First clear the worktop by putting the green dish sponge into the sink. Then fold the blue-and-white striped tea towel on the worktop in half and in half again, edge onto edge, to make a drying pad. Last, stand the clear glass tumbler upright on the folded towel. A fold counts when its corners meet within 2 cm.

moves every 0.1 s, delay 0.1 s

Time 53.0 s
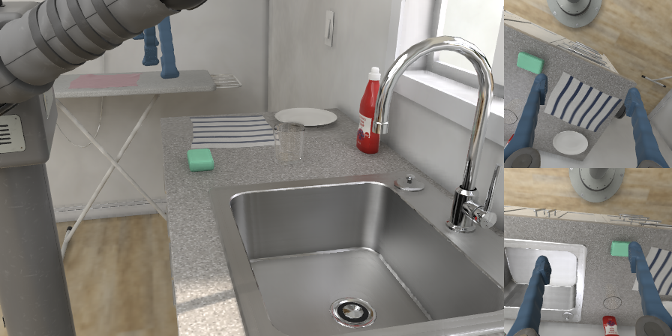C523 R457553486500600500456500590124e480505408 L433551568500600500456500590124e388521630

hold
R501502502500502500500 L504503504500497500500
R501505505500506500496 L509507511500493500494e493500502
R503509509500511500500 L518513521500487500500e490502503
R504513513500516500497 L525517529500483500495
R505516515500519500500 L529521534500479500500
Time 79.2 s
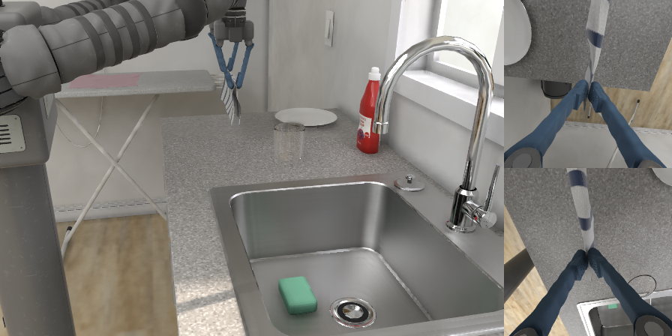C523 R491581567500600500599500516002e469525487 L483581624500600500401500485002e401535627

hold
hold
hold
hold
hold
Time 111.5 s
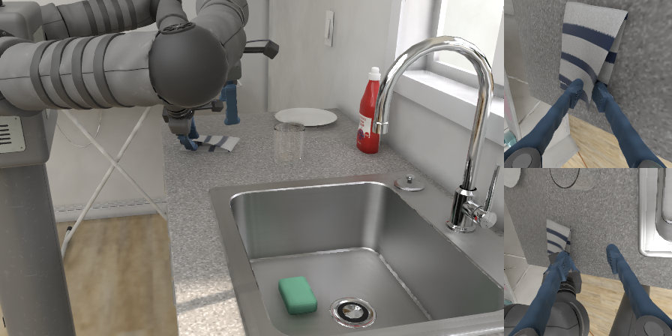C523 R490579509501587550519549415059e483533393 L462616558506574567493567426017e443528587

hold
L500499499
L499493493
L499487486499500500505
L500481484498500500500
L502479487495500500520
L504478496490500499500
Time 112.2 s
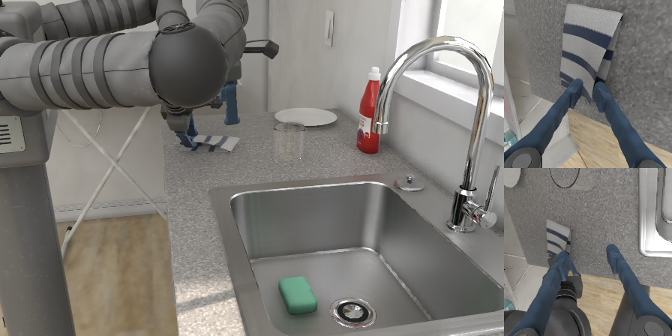C523 R490579509501587550519549415059e483533393 L462613554506575566493566426017e444526585

L507477503484499498535
L508476510480499498500
L510474513478499497540
L510474515478499497540
L511474515478499497530
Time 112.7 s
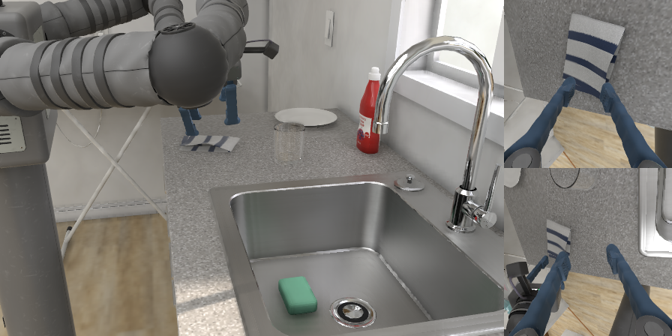C523 R490579509501587550519549415059e483533393 L464602555508588547495548412054e433523601

L511474514478500498500
L511473514478500497516
L510474514479499497500
L509476514481499497507
L508480511484499498500
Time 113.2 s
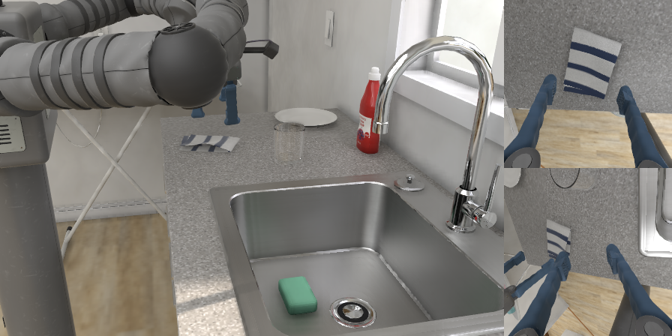C523 R490579509501587550519549415059e483533393 L469591562512598516497517401099e413527619

L506485508488500498500
L504491504493500499500
hold
hold
L500500500
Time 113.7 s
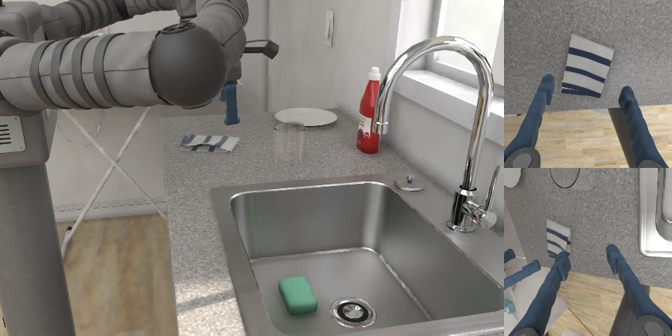C523 R490579509501587550519549415059e483533393 L471585565514599500497500400105e405530625

hold
L500501500500499500496
L499502501499496501500
L497504502498492502490
L495505503496487503500
L494507504495483504487
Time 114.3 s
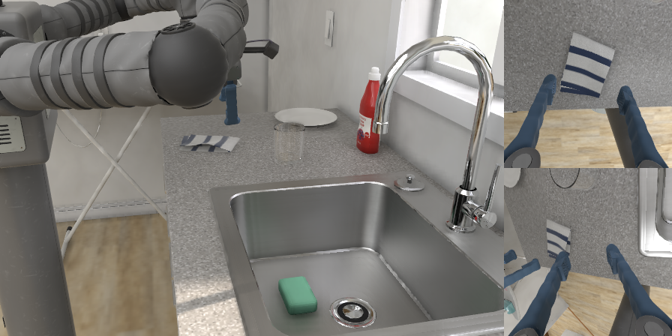C523 R490579509501587550519549415059e483533393 L471586565512599499503499400095e405531625

L494508505494480505500
L493509505493479506492
L493508505493479506500
L493509505494479505493
L493508505494478505500
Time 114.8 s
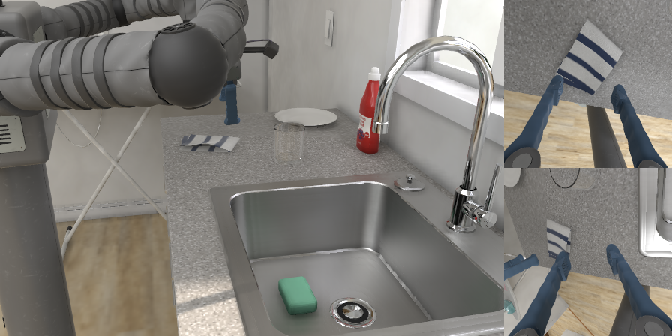C523 R490579509501587550519549415059e483533393 L468589567506600492533491406074e403535627

L493509505494478505493
L493508505493478505500
L493509505493479505492
L494508505493479505500
L494509505494479506493
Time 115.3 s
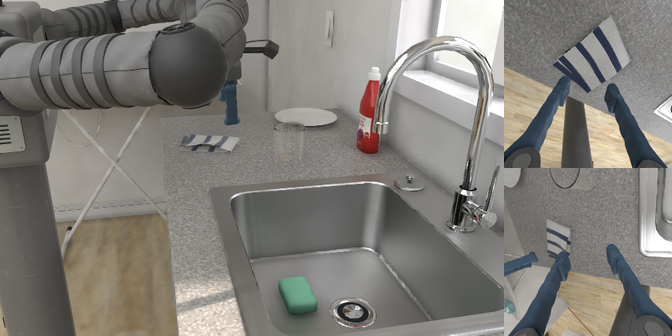C523 R490579509501587550519549415059e483533393 L465593569503599484563486423057e398540629

L494508505494478506500
L493508504494478505492
L493509504493478505500
L494509504493479505492
L495509504493479505500
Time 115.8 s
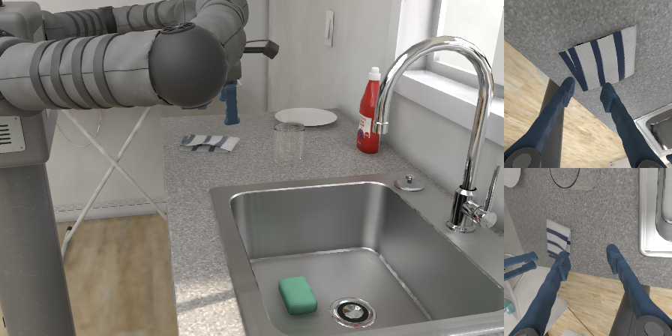C523 R490579509501587550519549415059e483533393 L462596571501597475585486449038e392545632

L495509504494479505493
L495509504494478505500
L495509503494478506493
L496510503493479506500
L496511503494481505500
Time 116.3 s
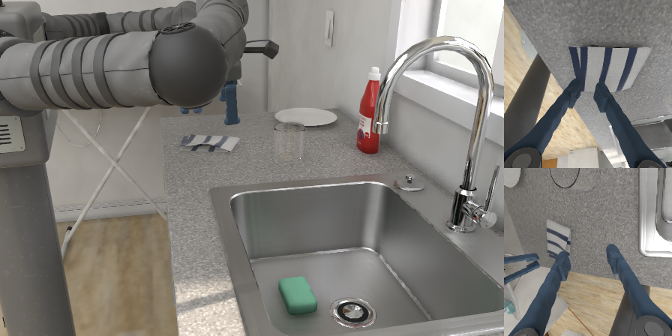C523 R490579509501587550519549415059e483533393 L460600573503594466598490481021e385550634

L495518504495486503500
L493526505498492502500
L492531504499496501500
L494530502
L496521501
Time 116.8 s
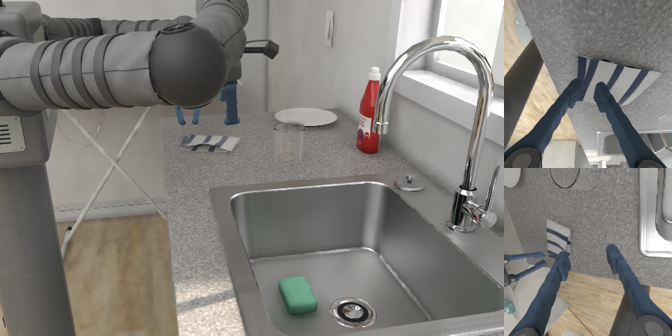C523 R490579509501587550519549415059e483533393 L458610575505592462600494498021e379554635

hold
hold
hold
hold
L501504500500500498494
L502508500500500497500
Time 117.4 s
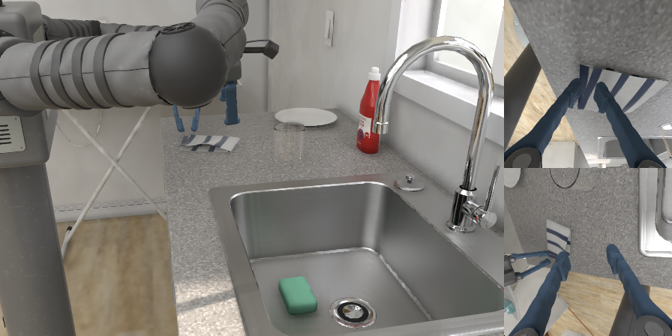C523 R490579509501587550519549415059e483533393 L457614575505592462600493498021e378556635

L502510500
L502509501
L501508501
L500507500
L500505500
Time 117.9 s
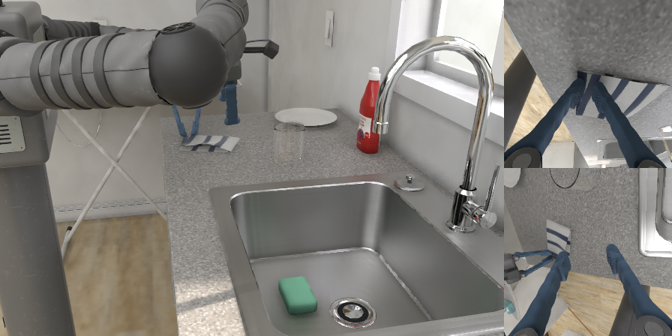C523 R490579509501587550519549415059e483533393 L458618575508592462600491498015e377557635

hold
hold
L500501500500500500495
hold
L500501500500500500495
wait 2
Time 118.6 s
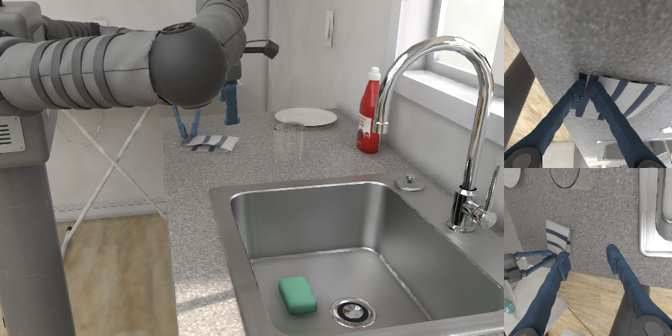C523 R490579509501587550519549415059e483533393 L458618575508592462600491498010e377557635

L500501500500500499500
L501501500500500498500
hold
L502502500
hold
hold
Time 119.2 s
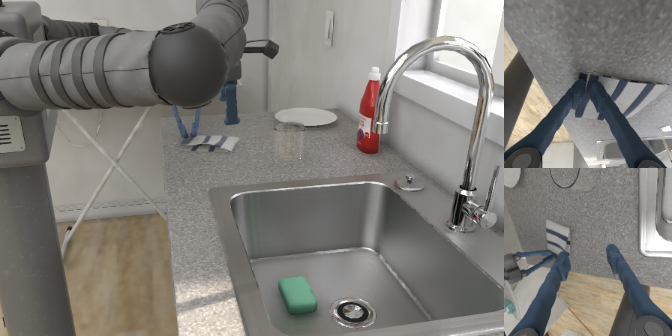C523 R490579509501587550519549415059e484533393 L458618575510592462599489498010e376557635

hold
L500501499500500500497
hold
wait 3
L500501500
hold
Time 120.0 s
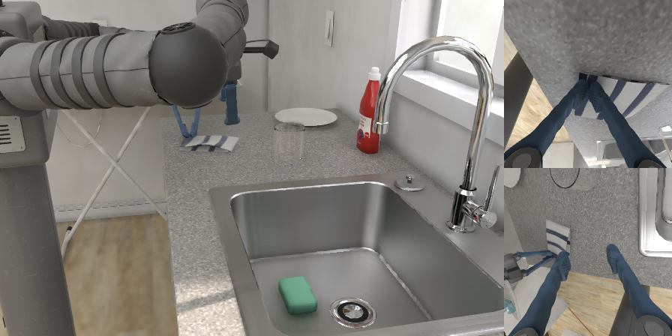C523 R490579509501587550519549415059e483533393 L458619575510592462599489498004e376557635

L501501500500500499500
L502501500
L503501500
hold
L502501500
hold
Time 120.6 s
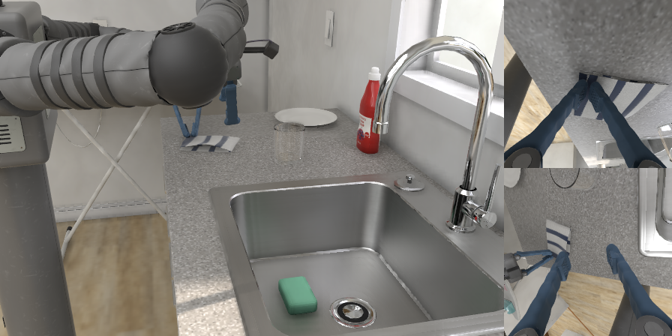C523 R490579509501587550519549415059e483533393 L459619575510592462599488498004e376558635

hold
R500502507500497499500
R500504514500492498497
R499507523500487497500
R499508529500483496495
R499509533501480495500
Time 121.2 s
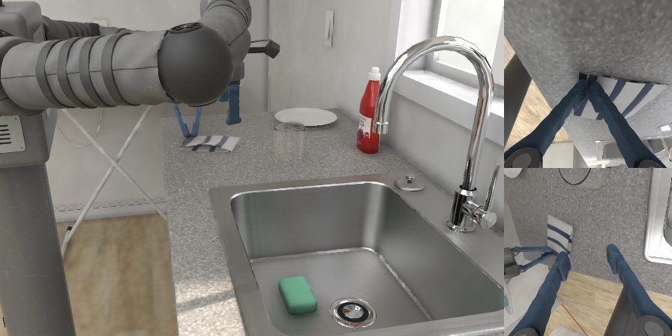C523 R490581514498587550529548417059e485533397 L459619575510592462599488498003e376558634

R499510536501479495500
R499510536501479495500
R499510536501479495496
R499509536501479494500
R499510536501479494500
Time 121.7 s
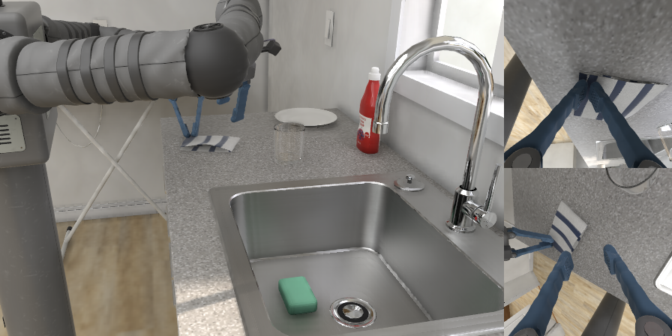C523 R490585528489587548554546429051e490535413 L459619575510592462599488498003e376558634

R499510536501479494500
R499510536501479495496
R499510536501479495500
R499510536501479495500
R499510535501478495500
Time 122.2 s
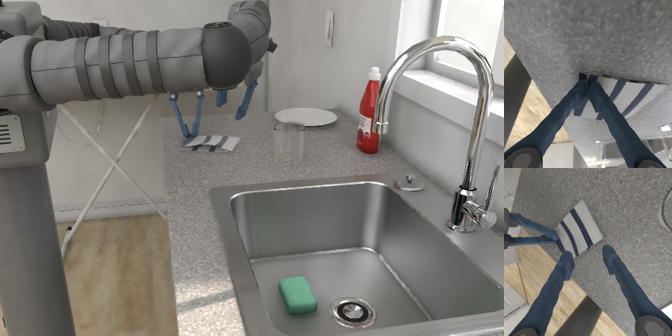C523 R489589545480588544579541454046e491537432 L459619575510592463599488498003e376558634

R499509535501478495496
R499510535501479494500
R499512534501479494500
R499514531501480494500
R500516529501481495500
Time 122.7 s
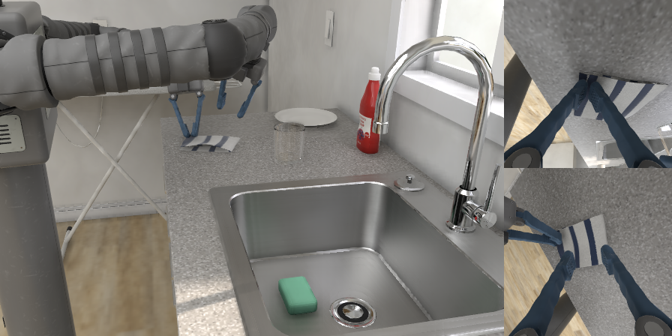C523 R489594559474589538591535480042e489537452 L459619575510592463599488498003e376558634

R500520527501487496500
R500525526500493498497
R500530524500497499500
R500532521
R500531517
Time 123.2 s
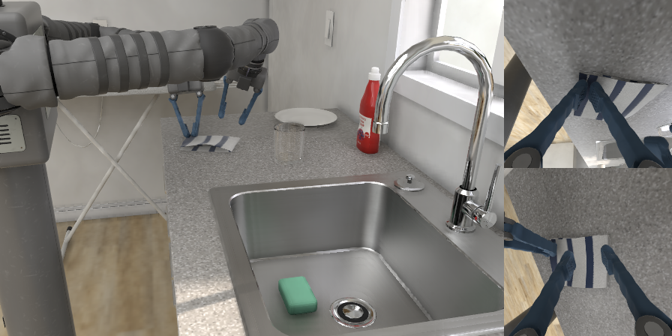C523 R489604571471590533595532498042e482542469 L459619575510592462599488498003e376558634

R501527514
R500518509
hold
hold
hold
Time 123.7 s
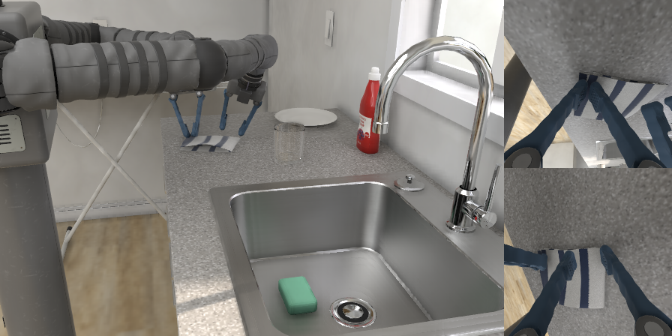C523 R489613576471590533595531498039e479548476 L459619575510592462599488498003e376558634

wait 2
R500504500
R499507500
R498510500
R498509500
R498507500
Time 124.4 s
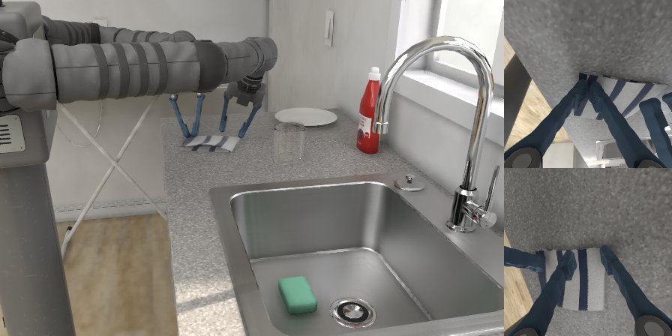C523 R488614576471590533595531498039e479549476 L459619575510592462599488498003e376558634

R498506500
hold
hold
L501501500500500497500
L501501500499500495500
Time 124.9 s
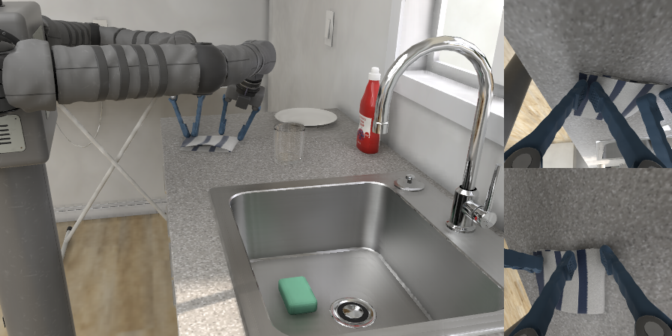C523 R488617576472590533595531498039e479550476 L459619575510592462599488498003e376558634

L500500500499500493500
L500500500500500493500
L500500500500500493500
L501500500500500494500
L501500500500500495500
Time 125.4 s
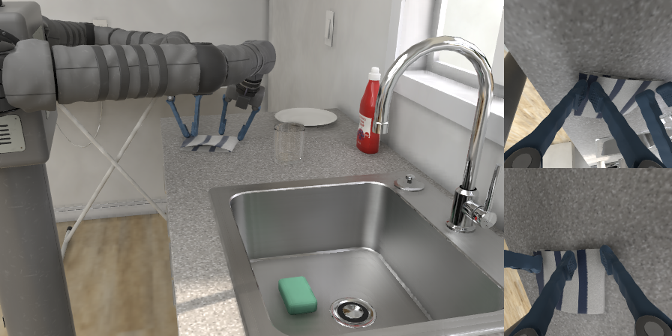C523 R488617576472590533595530498039e479550476 L459618575518591462598479498003e371557635

L501501500500500496500
L500501500
hold
hold
L500499500
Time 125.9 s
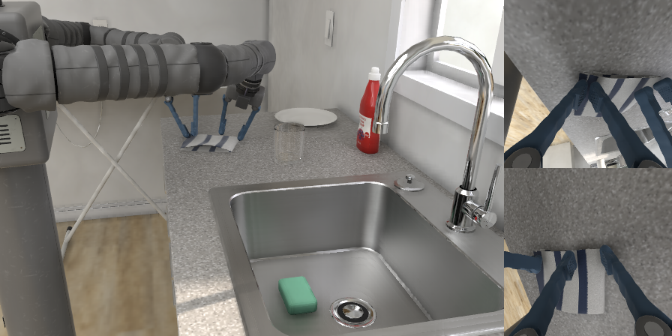C523 R488617576472590533595530498039e479550476 L459618575523590462597474498003e369557635

L500497500
L498495500
L496494500
L493496500500500499504
L493498500
L494500500
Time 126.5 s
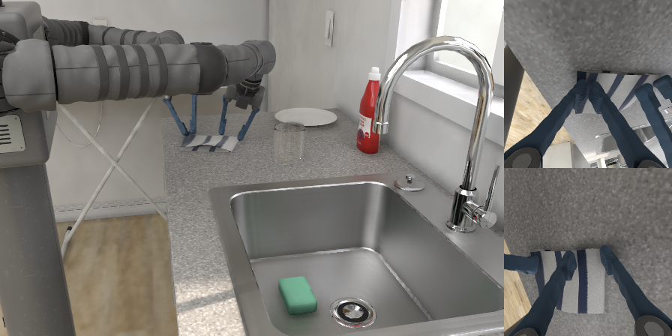C523 R488617576472590533595530498039e479550476 L458617575523590462597474498003e367556636

hold
hold
hold
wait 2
L502502502
L504504502
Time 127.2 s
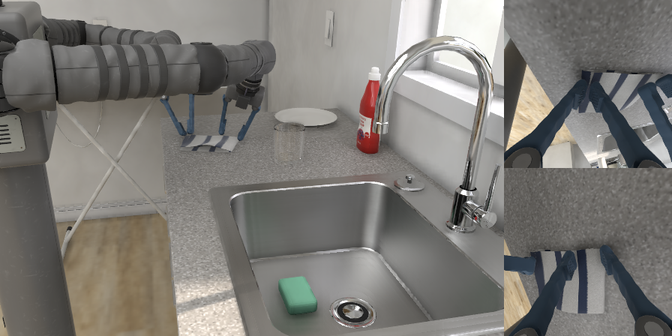C523 R488617576472590533595530498039e479550476 L456617575524589462596473498005e365556636

L504505502
L502505501
hold
L500502500
L502501500
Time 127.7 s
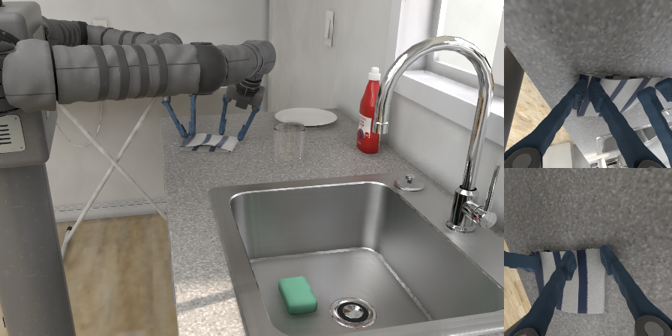C523 R488617576472590533595530498039e479550476 L457618575524589462596473498005e366556636

L503501500
L505501500
L505501500
L506501500
L505501500
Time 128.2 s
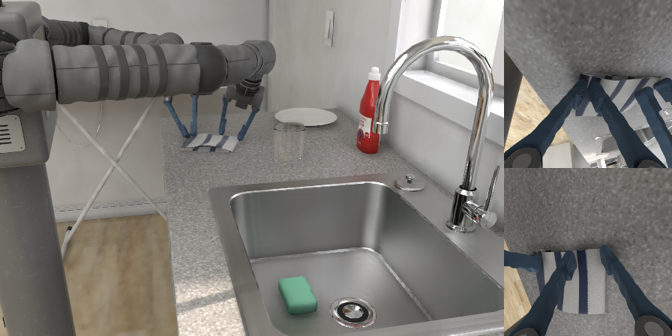C523 R488617576472590533595530498039e479550476 L459618575524589462596473498005e367557635

L504501500
hold
hold
hold
L500500500500500501506
L500500500500500502500
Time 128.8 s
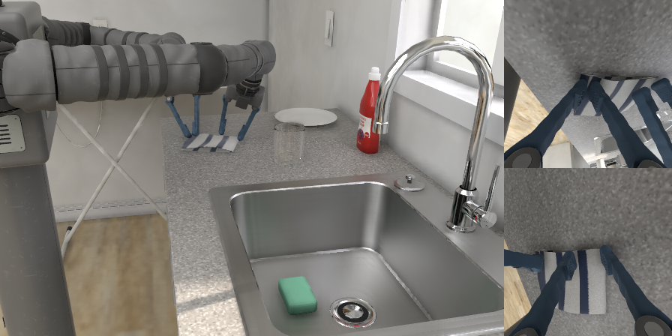C523 R488617576472590533595530498039e479550476 L460618575524589462596473498005e369557635

L500500501500500503500
L500500501500500503512
hold
L499502500500500502500
L498502500500500502500
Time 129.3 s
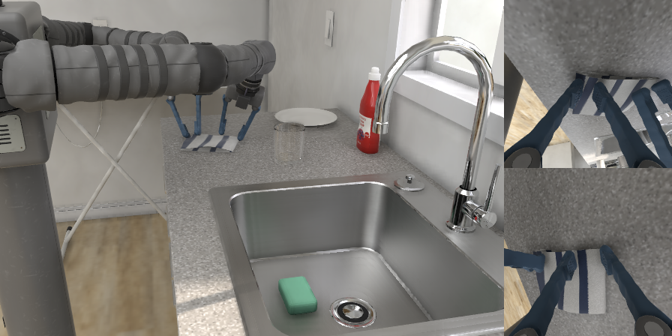C523 R488617576472590533595530498039e479550476 L460618575521590462597477498016e371557635

L498502500500500503500
L499502500500500505500
L500502500500500508500
L500502500500500509500
L499502500500500508500
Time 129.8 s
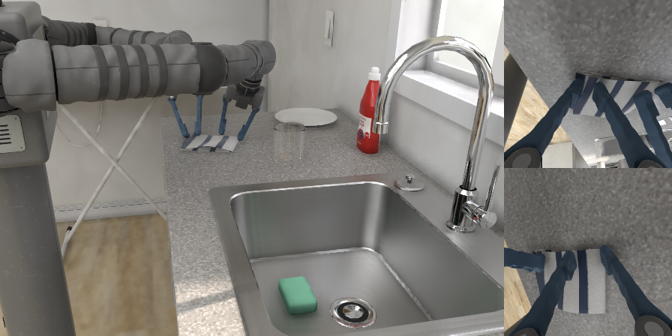C523 R488617576472590533595530498039e479550476 L460618575514591462599484498016e373558635

L499502500
L499502500500500503492
L500502500500500501500
L500502500500500500500
L501502500500500499500
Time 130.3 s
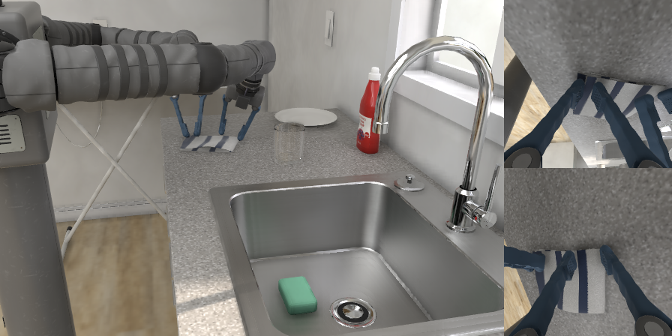C523 R488617576472590533595530498039e479550476 L459618575509592462599489498008e377558634

L502501500500500498500
L503501500500500498500
L503502500500500498500
L502502500500500498500
hold
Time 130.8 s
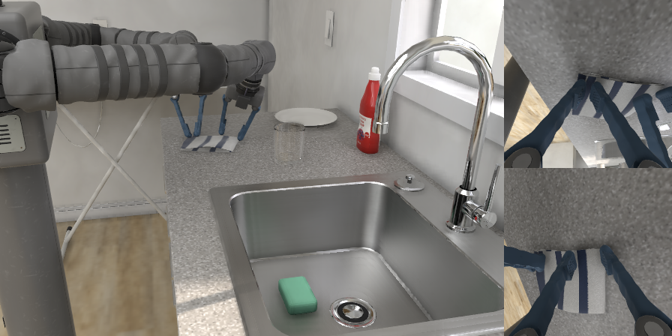C523 R488617576472590533595530498039e479550476 L460618575511592462599487498007e377558634

hold
hold
L501501500500500497500
L501501500500500494500
L500501501500500491500
L500500501499500490500
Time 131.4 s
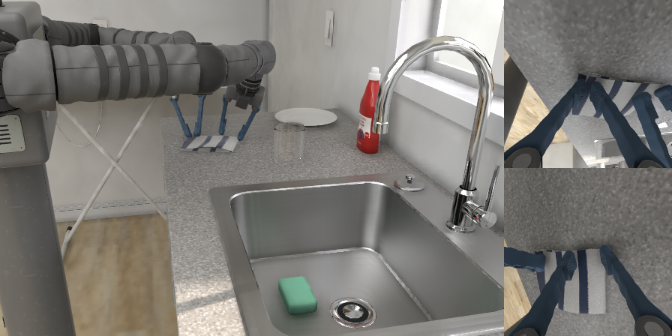C523 R488617576472590533595530498039e479550476 L460618575514592462599483498007e375558635

L500500500499500491500
L500499500499500492500
L499497500500500492500
L498495500500500493504
L498494500500500493500
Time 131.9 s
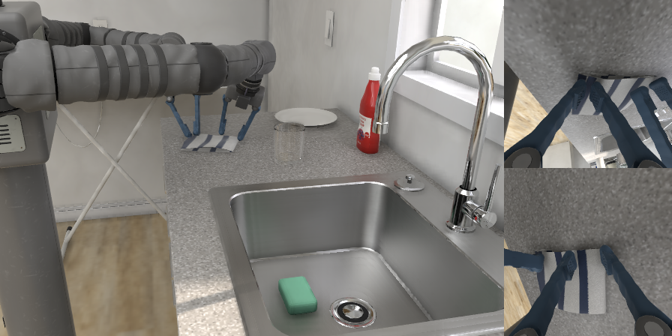C523 R488617576472590533595530498039e479550476 L460618575526589462596471498007e368557635

L498495501500500494500
L494497501499500495500
L489499502499500495500
L487500501499500496500
L489501501500500496500
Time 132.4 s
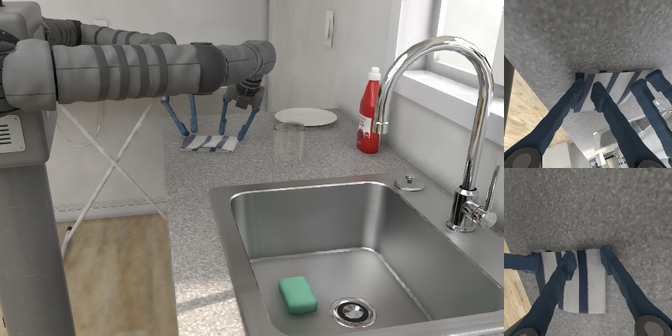C523 R488617576472590533595530498039e479550476 L458616576534586461593463498011e360555636

L493500500
hold
hold
hold
R499498500
R498494500
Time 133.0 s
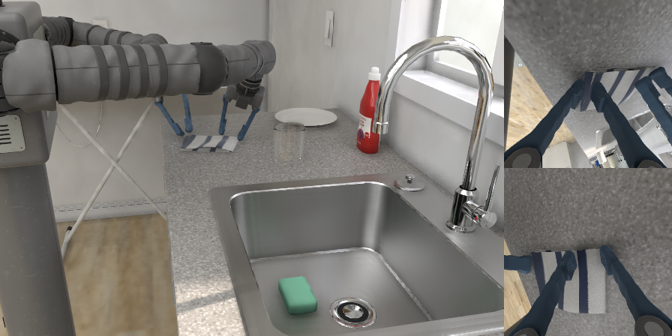C523 R488617576472590533595530498039e479550476 L455616576537585461591459498011e356553636

R493491501
R489490501
R485494501 L500501501
R484499500 L500503501
R487503500 L500504500
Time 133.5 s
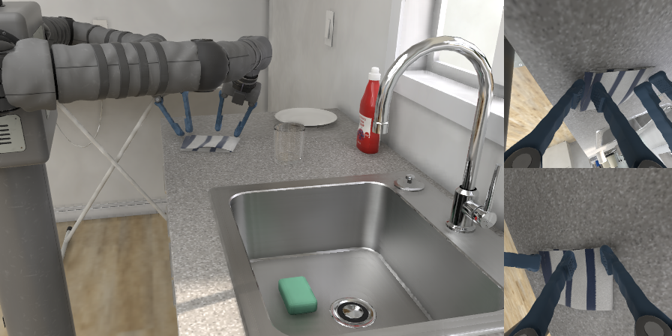C523 R485614576472590533595531498039e480548475 L455616576537585461591460498011e356553636

R492506500 L500504500
R496507500 L501503500
R498506500 L501503500
L502502500
L503501500
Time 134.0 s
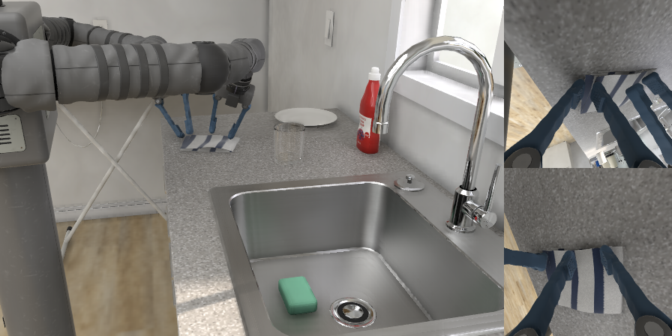C523 R481616576472590533595531498039e480549474 L455618576536585461591460498011e356554636

L504500500
L505500500
L504500500
L504500500
L504500500
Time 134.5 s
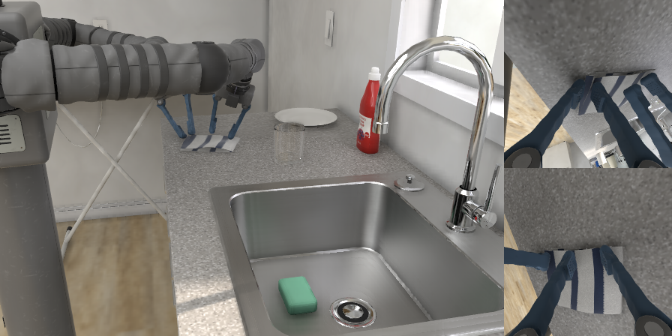C523 R481616576472590533595531498039e480549474 L457618576536585461591460498011e357555636

L504500500
hold
hold
hold
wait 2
L501501500500500506500
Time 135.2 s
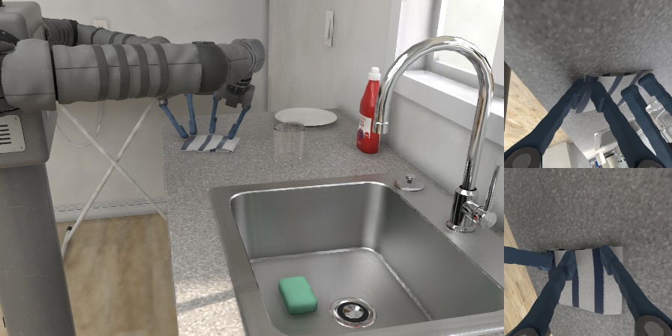C523 R481616576472590533595531498039e480549474 L458618576537585461591460498011e359555636

L501502500500500511500
R500502500 L502502500500500515500
L501502500501500516500
L502502500501500515500e532502498
L501502500501500513500
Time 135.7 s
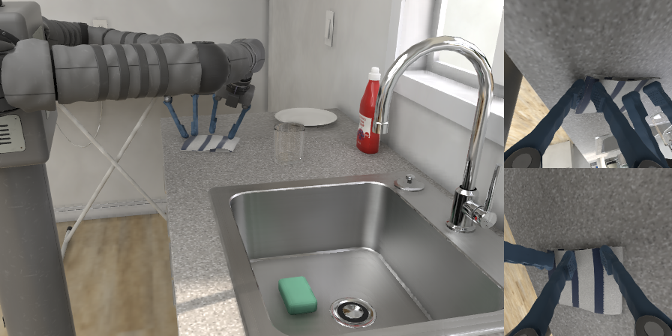C523 R481616576472590533595531498039e480549474 L458619576521590462597476498011e367557635

hold
L500501499500500504500
hold
hold
hold
